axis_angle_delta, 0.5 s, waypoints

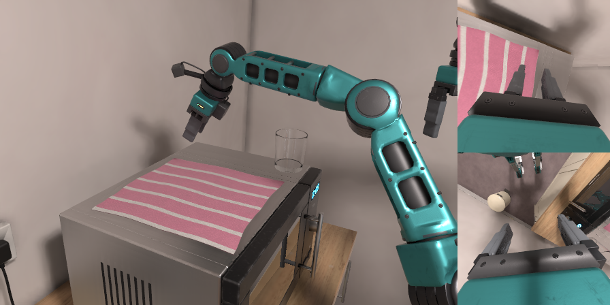R 282 29 452, 0 0 -100, 0 100 0, 94. L 565 497 390, 46 25 -85, 74 -63 22, 36. Camera -246 671 656, 89 -29 -36, -30 -95 3

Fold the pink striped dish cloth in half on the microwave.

right position: 0.0 0.0 0.0
left position: 5.3 2.6 -5.9; rotation: 0.62 0.04 -0.79 25.5
